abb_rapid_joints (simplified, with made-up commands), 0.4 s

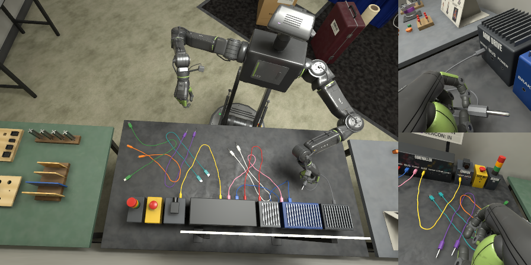R joints -46 74 67 129 91 -69 38, 361 -348 230, 4 38 -93, 100 -7 1, 4, tips 17 33 106, 18 61 108, 6 44 74, -10 40 66, -21 39 59. L joints 75 49 -87 98 44 -105 153, 532 357 76, 37 5 -93, 17 -99 1, 0, tips 17 -39 105, 25 -52 108, 7 -45 63, -10 -43 56, -22 -42 51. Torso joints 408. Base. Camera 949 -183 1258, -40 -7 -92, -29 96 6
T_ROB_R: MoveAbsJ [-45.7,74.2,66.6,129.0,91.0,-69.4,37.6], v10, fine, tool0;
T_ROB_R: g_MoveTo 3.9;
T_ROB_R: Set_thumb [17.2,33.3,106.4];
T_ROB_R: Set_index [18.1,60.9,107.9];
T_ROB_R: Set_middle [6.3,43.6,74.1];
T_ROB_R: Set_ring [-9.8,40.1,66.0];
T_ROB_R: Set_little [-21.5,39.2,59.4];
T_ROB_L: MoveAbsJ [75.1,49.3,-86.6,97.5,43.5,-104.9,153.1], v10, fine, tool0;
T_ROB_L: g_MoveTo 0.0;
T_ROB_L: Set_thumb [16.9,-38.8,105.5];
T_ROB_L: Set_index [24.9,-52.1,107.6];
T_ROB_L: Set_middle [6.8,-44.7,63.0];
T_ROB_L: Set_ring [-10.2,-43.0,55.8];
T_ROB_L: Set_little [-22.1,-41.5,50.9];
Set_torso [407.9];
Set_base [0.0,0.0,0.0];

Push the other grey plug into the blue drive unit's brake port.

T_ROB_R: MoveAbsJ [-45.6,74.1,66.7,129.0,91.1,-69.5,37.6], v10, fine, tool0;
T_ROB_R: Set_thumb [17.2,33.2,106.4];
T_ROB_R: Set_index [18.0,61.0,108.0];
T_ROB_R: Set_middle [6.2,43.6,74.0];
T_ROB_R: Set_ring [-9.9,40.3,65.5];
T_ROB_R: Set_little [-21.3,39.2,59.5];
T_ROB_L: MoveAbsJ [73.3,40.2,-85.3,80.3,43.6,-104.8,155.7], v200, fine, tool0;
T_ROB_L: Set_thumb [19.2,-47.0,100.9];
T_ROB_L: Set_index [21.3,-44.4,102.1];
T_ROB_L: Set_middle [6.8,-44.2,63.7];
T_ROB_L: Set_ring [-10.2,-43.0,55.9];
T_ROB_L: Set_little [-21.7,-41.5,50.8];
Set_base [0.1,0.0,0.0];
